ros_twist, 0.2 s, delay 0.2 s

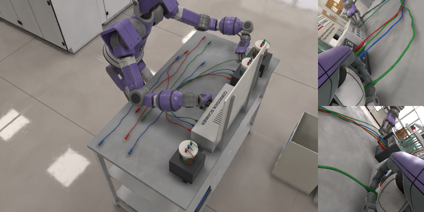R 567 -109 39, 30 20 -93, 0 98 20, 0, tips 19 36 106, 19 57 107, 7 45 62, -10 43 56. L 567 326 36, 29 -19 -94, -3 98 -21, 0, tips 19 -37 105, 18 -57 108, 6 -44 64, -10 -42 56. Base. Camera 964 -1098 1331, -38 51 -78, 82 56 -3

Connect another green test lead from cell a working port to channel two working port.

right_twist: {linear: {x: 0.001, y: -0.001, z: 0.004}, angular: {x: 0.00, y: -0.05, z: -0.01}}
right_gripper: {position: 0.000}
right_thumb: {thumb_x: 0.000, thumb_y: 0.000, thumb_z: 0.000}
right_index: {index_x: 0.000, index_y: 0.000, index_z: 0.000}
right_middle: {middle_x: 0.000, middle_y: 0.000, middle_z: 0.000}
right_ring: {ring_x: 0.000, ring_y: 0.000, ring_z: 0.000}
left_twist: {linear: {x: 0.004, y: 0.001, z: 0.001}, angular: {x: 0.00, y: -0.07, z: 0.01}}
left_gripper: {position: 0.000}
left_thumb: {thumb_x: 0.000, thumb_y: 0.000, thumb_z: 0.000}
left_index: {index_x: 0.000, index_y: 0.000, index_z: 0.000}
left_middle: {middle_x: 0.000, middle_y: 0.000, middle_z: 0.000}
left_ring: {ring_x: 0.000, ring_y: 0.000, ring_z: 0.000}
cmd_vel: {linear: {x: 0.000, y: 0.000}, angular: {z: 0.00}}
